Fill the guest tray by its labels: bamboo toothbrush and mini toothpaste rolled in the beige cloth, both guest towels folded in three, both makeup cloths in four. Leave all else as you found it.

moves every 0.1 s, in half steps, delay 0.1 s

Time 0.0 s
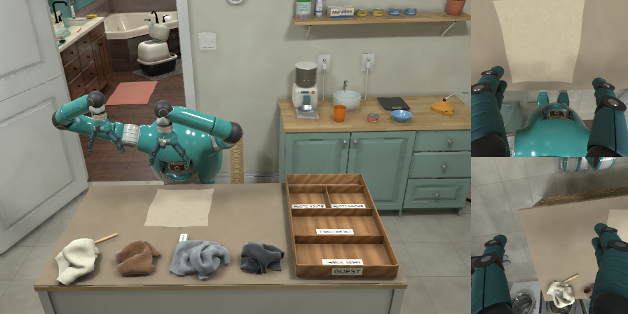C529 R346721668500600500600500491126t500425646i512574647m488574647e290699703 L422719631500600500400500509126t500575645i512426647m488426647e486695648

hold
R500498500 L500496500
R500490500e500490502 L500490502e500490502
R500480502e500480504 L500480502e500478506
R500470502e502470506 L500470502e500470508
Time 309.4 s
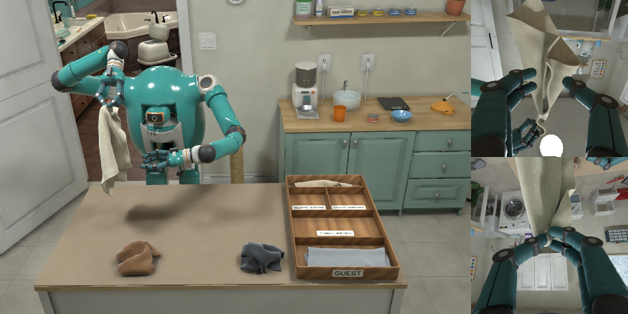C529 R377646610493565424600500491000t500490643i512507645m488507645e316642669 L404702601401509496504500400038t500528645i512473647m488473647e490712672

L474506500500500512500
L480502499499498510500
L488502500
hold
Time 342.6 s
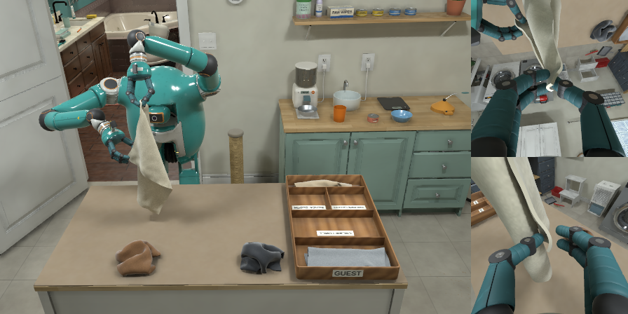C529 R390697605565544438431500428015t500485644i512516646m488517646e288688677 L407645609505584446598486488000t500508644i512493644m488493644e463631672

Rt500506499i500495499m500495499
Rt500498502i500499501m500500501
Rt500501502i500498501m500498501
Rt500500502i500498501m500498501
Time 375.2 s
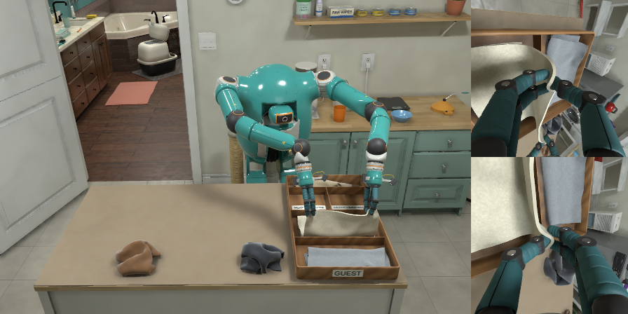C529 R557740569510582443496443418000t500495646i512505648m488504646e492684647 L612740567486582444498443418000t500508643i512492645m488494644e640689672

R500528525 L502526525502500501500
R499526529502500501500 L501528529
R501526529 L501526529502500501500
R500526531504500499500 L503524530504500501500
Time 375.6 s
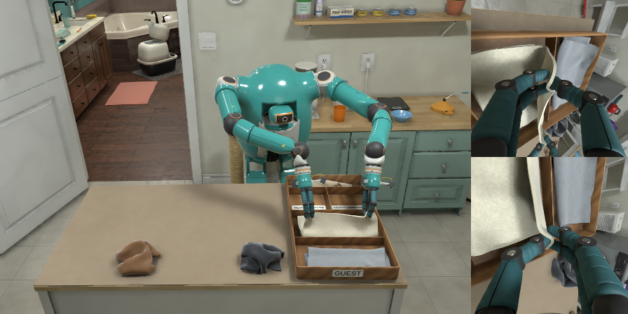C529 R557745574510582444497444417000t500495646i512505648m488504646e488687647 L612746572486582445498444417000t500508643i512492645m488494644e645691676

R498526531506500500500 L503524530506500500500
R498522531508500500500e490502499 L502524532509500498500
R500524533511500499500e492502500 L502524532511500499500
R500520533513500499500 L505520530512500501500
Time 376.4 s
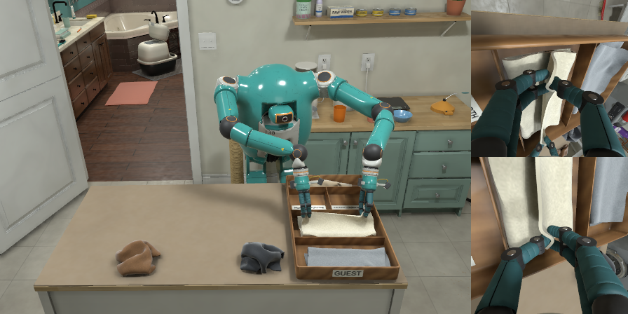C529 R557755587510588454496454411000t500495646i512505648m488504646e485690647 L613755585486588455498454411000t500508643i512492645m488494644e650692680

R499510520508500500500 L501510521509500498500
R501510519508500500500 L499508518508500500500
R500508516506500500500 L500506516506500500500
R500506515506500500500 L500506515506500500500
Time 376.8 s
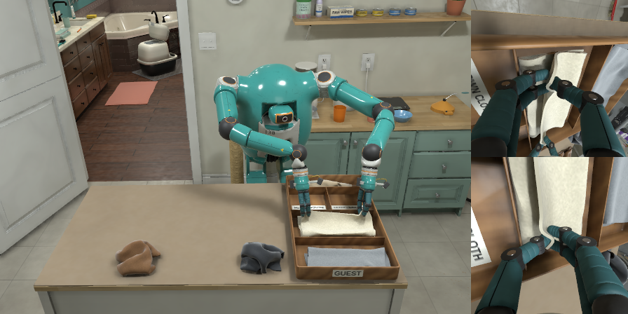C529 R557757592511591460496460408000t500495646i512505648m488505646e484691648 L613757590486591461498460408000t500508643i512492645m488494644e651692681

R499504510 L499504510
L500504506
hold
R500500500
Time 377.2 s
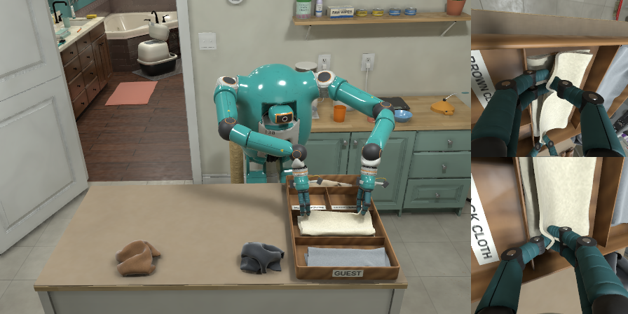C529 R557758594511592462496462407000t500495646i512505648m488505646e484691648 L613757592486592463498462407000t500508643i512492645m488494644e651692681

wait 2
R500498500t500525485m500482491 Lt500483491i500513494m500511495
R500496500t500518490i500485492m500487494 Lt500486493i500511496m500509496
R502494501t500501497i500500497m500501498 L499502502t500490495i500507497m500505497
R502494501t500497499i500502499m500502500 L501500502t500501500i500499500m500497500
R502494501t500487500i500511499m500512500 L501496502t500509502i500492502m500490502
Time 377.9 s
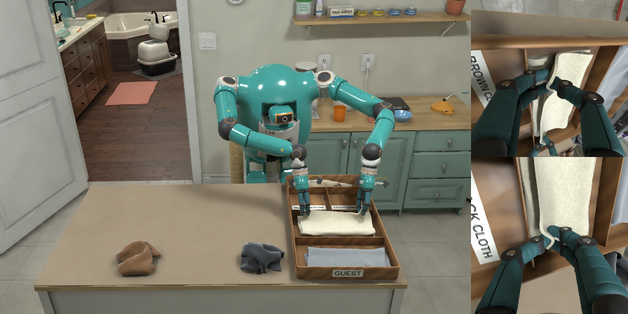C529 R557757594511592462496462407000t500494645i512506647m488506646e484691648 L613757592486592463498463407000t500508643i512492645m488494645e651692681

R499492502t500493500i500505499m500506500 L499492502
R499486504t500487500i500512499m500513500 L499486502t500513502i500487502m500488502
R499480504t500497500i500504500m500504500 L501480504t500506501i500491501m500495501
R501472504t500491500i500510500m500510500 L499470504t500508500i500491500m500492500
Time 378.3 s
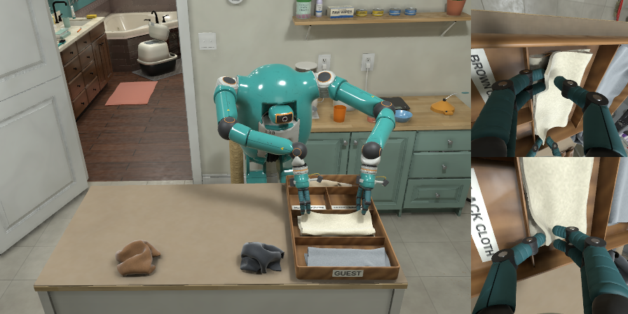C529 R557755595511592462496462408012t500484645i512513646m488514646e483690647 L613756593486592463498463407015t500517645i512485647m488484646e652691682

R501468504t500496500i500505500m500504500 L498464501t500503500i500497500m500497500
R498466501t500491500i500509500m500509500 L498464501t500507500i500494500m500492500
R492466498t500496500i500504500m500504500e493474496 L496466501t500503500i500497500m500496500
R484468492499500502500t500492500i500509500m500508500 L491462496501500498500t500508500i500492500m500492500
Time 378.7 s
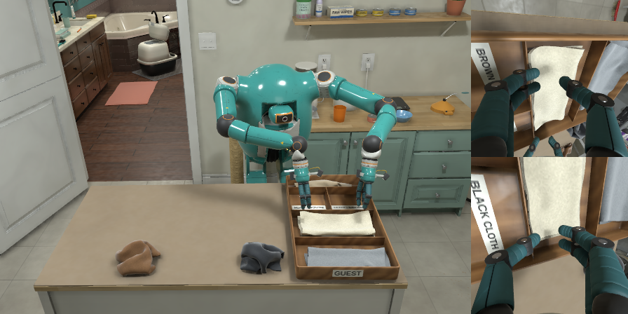C529 R557748595511592462496462408031t500475645i512523646m488523646e482685647 L613747593486592463498462407032t500525646i512476647m488477647e653687682

R474468483497500503500t500496500i500504500m500504500 L486460492501502496500t500503500i500497500m500497500
R463466476495500503500t500492500i500509500m500509500 L478458488501502496500t500508500i500492500m500491500
R456466472493500504500t500496500i500504500m500504500 L473458487499500496500t500503500i500497500m500497500
R448466468492500506500t500492500i500509500m500509500 L469458486499500496500t500509500i500491500m500491500
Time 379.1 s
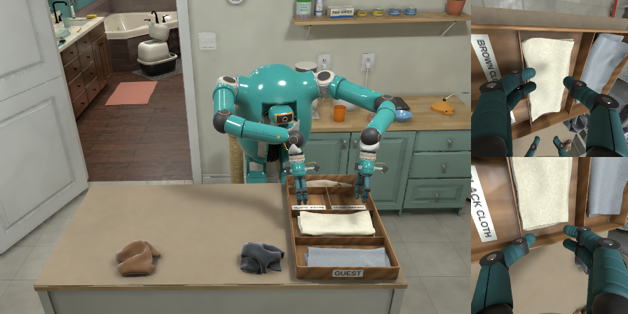C529 R550740591509591459497459409045t500468646i512530646m488531646e476680646 L609738591488592463497463407044t500531646i512470647m488470647e650683679

R445466467492500506500t500496500i500504500m500504500 L467456483500502494500t500503500i500497500m500497500
R443468464492500506500t500491500i500509500m500509500 L467456483500502494500t500509500i500491500m500491500
R441470464492502506500t500496500i500503500m500503500 L465458485500502494500t500503500i500497500m500497500e469472477
R444470462493502504500t500492500i500508500m500508500 L467464485500500494500t500508500i500491500m500491500e469472477
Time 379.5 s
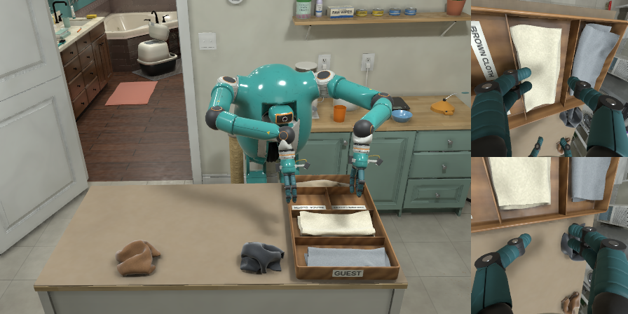C529 R539734585505589454499454411057t500463646i512536646m488536646e471678647 L603730588491592463494462408055t500537646i512465647m488465647e645679675

R447472465493500504500t500497500i500504500m500504500e472480505 L469466486499500496500t500503500i500497500m500496500
R452478469493500504500t500494500i500507500m500507500e476482504 L471470486501502496500t500507500i500493500m500492500
R458478472493500504500t500497500i500504500m500504500 L474470487499502496500t500504500i500496500m500496500
R466486479495500505500t500495500i500505500m500505500 L480480491t500506500i500494500m500495500
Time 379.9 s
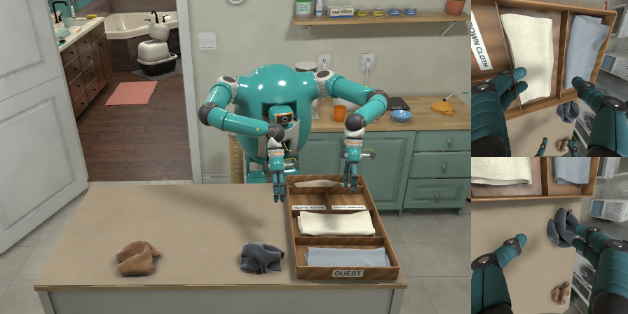C529 R526727576501586449500449414071t500455646i512544646m488544647e463673648 L595721585495593463492463408070t500544646i512457647m488456647e637673669

R475486483 L486482492501500498500
R488492491
hold
hold
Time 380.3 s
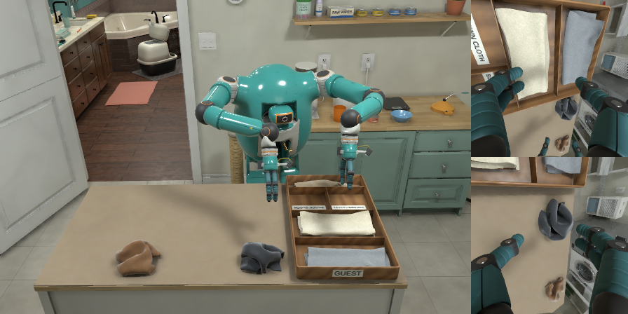C529 R522725573500585447501447415079t500452646i512547646m488547647e462672648 L593719583496593463491463408079t500549646i512453647m488453647e635672668

hold
R492512498496500501500t500501500i500499500m500499500 L501498502498498499500t500499500
R483526494492500500500t500506500i500496500m500496500 L503496505500496500500t500495500i500502500m500503500
R474538489490502499500t500504500 L502494507500494500500t500496500
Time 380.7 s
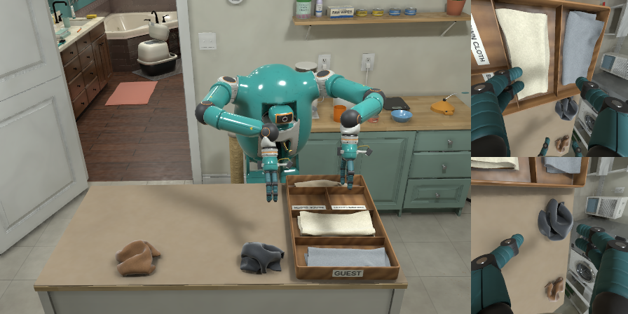C529 R521726573500584446501446416079t500452646i512547646m488547647e461673648 L593718584496593463492462408079t500549646i512452647m488453647e635672668

R471544486488502499500t500508500i500491500m500491500 L502492507500492500500t500496500
R469552484488500499500t500503500i500498500m500498500 L504492509500492500500t500489499i500509499m500509499
R465556483485500500500t500508499i500494500m500494500 L505490512500492500500t500498500i500504500m500505500
R463556482485502500500t500502500i500497500m500497500 L505488512500490500500t500497500i500504500m500505500
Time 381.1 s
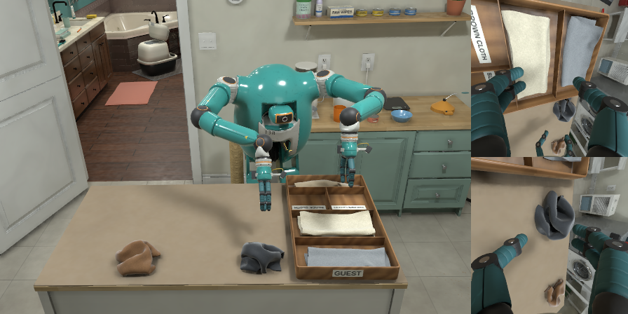C529 R514737569500579438500438421065t500459646i512541646m488541647e455681650 L594717586499593462497462407065t500540645i512458647m488459647e637670669

R465554483488502499500t500510500i500488500m500488500e481528508 L505490512500488500500t500497500i500502500m500502500
R468552481488500499500t500512500i500488500m500488500e488526507 L507490514500488500500t500488498i500508499m500508499
R476546481490500499500t500512500i500488500m500488500 L506492516500488500500t500495500i500505500m500505500
R485538479494500500500t500505499i500496499m500496499 L506492516501490502500i500505500
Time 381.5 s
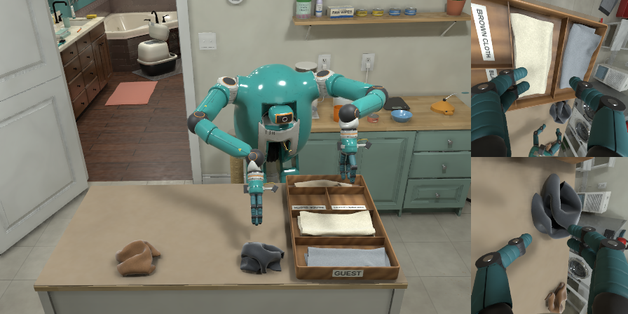C529 R507748565500572431499431428044t500470645i512531647m488531647e452687652 L595714589502593462505462408053t500534645i512463646m488465646e638669671

R491536481t500512497i500490498m500490498 L507496520503492505500t500498500m500502500
R497528479498500499500t500502500i500498500m500498500 L509494527501496511500t500499500i500503500
R498526477t500509498i500494499m500493499 L509494536501500519500t500497500m500502500
R499524479t500496502i500501501m500501501 L511496544502500523500t500492499i500506499m500507499
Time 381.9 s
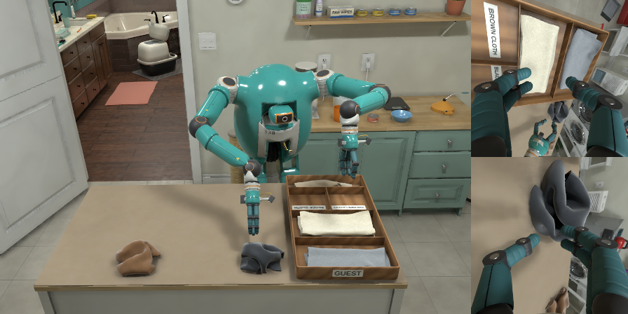C529 R505755560500571430499430429029t500478644i512524646m488524646e455692651 L597713594498593463512463408049t500532645i512466647m488467646e645669675

R499520479 L512496549502500525500t500499500i500501500m500501500
R501520480 L512496555501502527500t500495499i500505499m500504499
R501518480 L512496555501502529500t500501501i500502501m500501501
R501516482t500499500 L512496551502502525500t500498500i500502500m500501500
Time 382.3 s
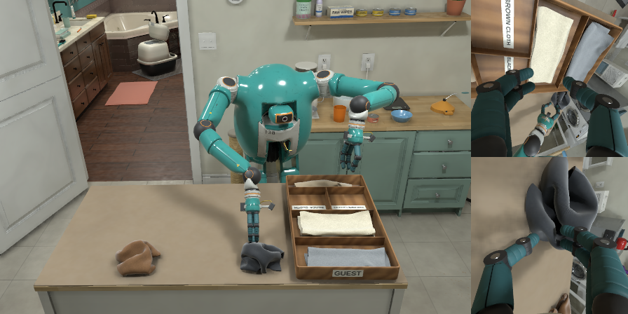C529 R505760555500571430499430429032t500475646i512524646m488524646e460695651 L599712605480591464518467407041t500528645i512470646m488471646e658671686

R500514484 L511496546502500523500t500501501i500502501m500501501
R499512487 L506496539503500519500
R501510490 L505498528503502513500i500501500
L502500515500502506500
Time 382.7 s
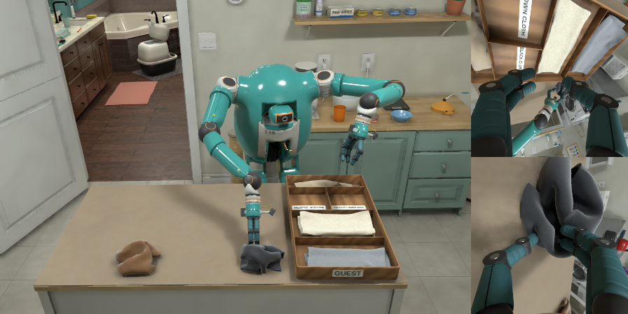C529 R505763552500571430499430429032t500475646i512524646m488524646e464697650 L601711615466587465523471407039t500528646i512472647m488472647e665672696

hold
hold
hold
hold
Rt500498500
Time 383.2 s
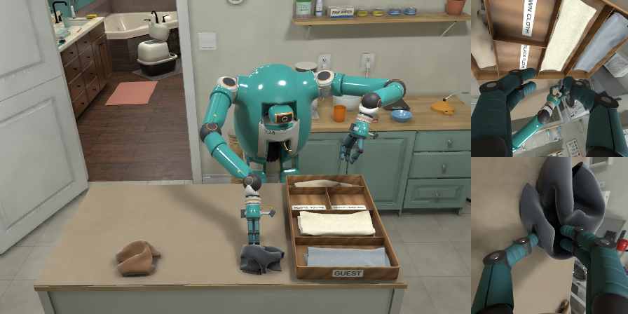C529 R505763552500571430499430429031t500476645i512524646m488524646e464697650 L601711616464586465523472407039t500529646i512472647m488472647e665672696

Rt500499500
Rt500506499i500495499m500495499
Rt500513496i500490497m500490497
Rt500518494i500486496m500486496
Rt500518493i500486496m500485496
Rt500513495i500488497m500488497
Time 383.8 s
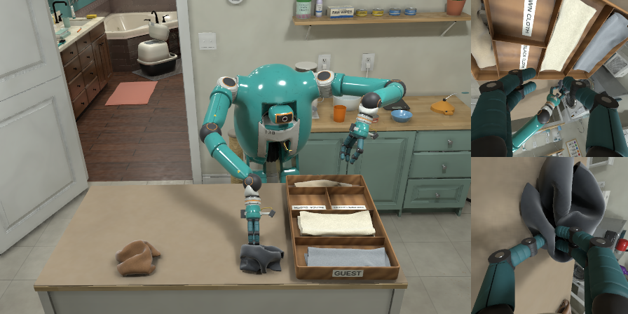C529 R505763552499571429499429429004t500491640i512512643m488512643e464697650 L601711616464586465523472407039t500529646i512472647m488472647e665672696

Rt500511496i500490497m500489497
hold
Rt500512495i500490497m500488496
Rt500514494i500488496m500487495
hold
Rt500515493i500487495m500486494
Ri500486494m500485494
Rt500515492
Rt500516492
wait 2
R499482502m500484493
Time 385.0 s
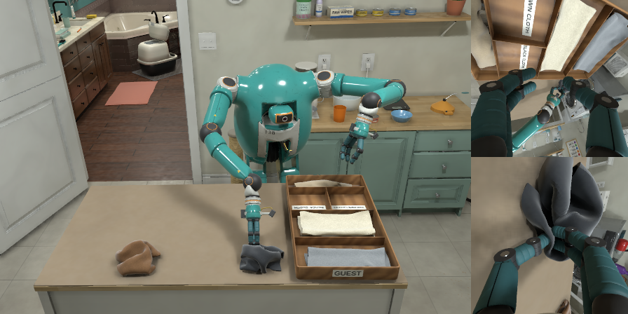C529 R505763552500571429499429429002t500492642i512510645m488511645e464697650 L601711616464586465523472407039t500529646i512472647m488472647e665672696

R500464506i500485494
R497448510e474464497
R498442514e471458499
R498436514e473458501
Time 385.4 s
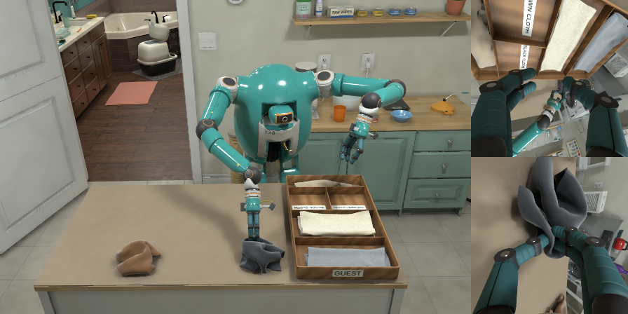C529 R505755553500571429499429429001t500492642i512510645m488511645e461693650 L601711616464586465523472407039t500529646i512472647m488472647e665672696

R500432515t500517491
R501434519
R505436522
R506430524502498501500
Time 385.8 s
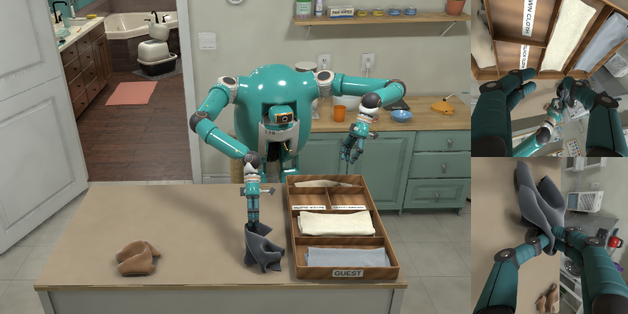C529 R505738558500571429499429429001t500492642i512510645m488511645e453683651 L601711616464586465523472407039t500529646i512472647m488472647e665672696

R509424527504496501500
R511424528504496501500e486450505
R515424531504496499500
R516424533506496500500
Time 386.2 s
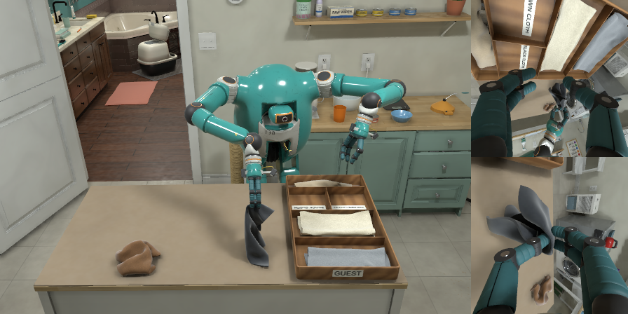C529 R508724563501572431501431428001t500492642i512510645m488511645e450675652 L601711616464586465523472407039t500529646i512472647m488472647e665672696

R518424536506496502500
R519426536506496502500
R519430536506494500500
R519436536506494500500e500460508
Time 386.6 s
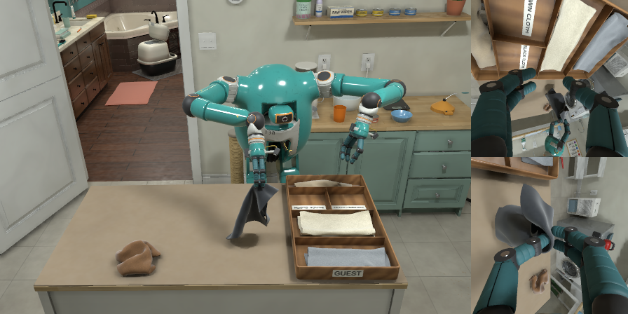C529 R512705572504575434504434425001t500492643i512510645m488511645e448664654 L601711616464586465523472407039t500529646i512472647m488472647e665672696

R520442534506496502500
R526444536506498502500
R534450538508498500500
R539446539508498500500m500484493
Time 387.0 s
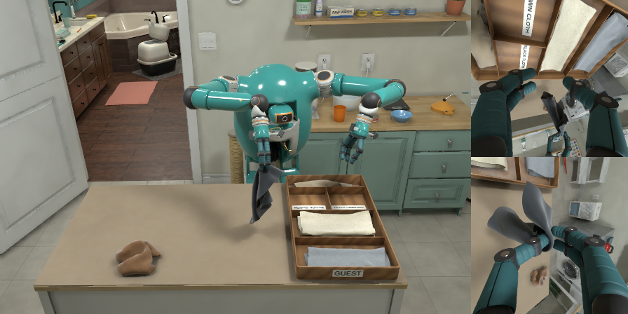C529 R517695580505578437506437423001t500492643i512510645m488511645e450658654 L601711616464586465523472407039t500529646i512472647m488472647e665672696

R547446543508498500500
R550450544510498501500
R551450542510498501500
R551454540510500503500e546464500
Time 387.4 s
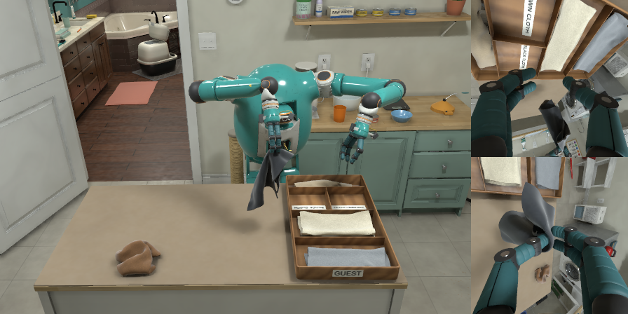C529 R528682590506582444508443418001t500492643i512510645m488510645e459650654 L601711616464586465523472407039t500529646i512472647m488472647e665672696

R551456540508500502500e548464500
R548462537508498502500e543472501
R541468532508498500500
R533474525
